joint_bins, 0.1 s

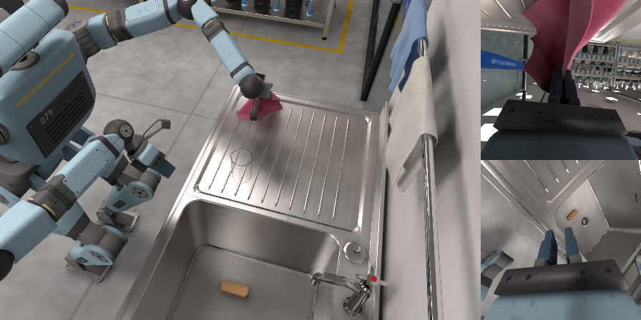R joints 99 39 -94 122 -120 78 23, 557 -119 1035, 61 11 -79, 74 -45 50, 17. L joints 108 26 -121 76 75 -109 127, 716 346 1021, -1 79 -62, -100 4 7, 2. Torso joints 217. Camera 944 -663 1831, -19 62 -76, 96 29 0

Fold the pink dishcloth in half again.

128 128 128 128 128 128 128 46 128 128 128 128 128 128 128 0 128
